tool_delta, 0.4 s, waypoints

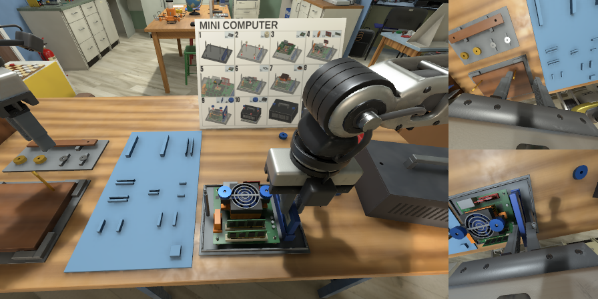R 118 304 168, 0 100 0, 100 0 2, 13. L -334 223 257, 0 100 0, 87 0 -49, 44. Base. Head -6 45. Camera 371, 0 70 71, 100 0 0

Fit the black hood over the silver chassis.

R500500486500500500501 L500500500
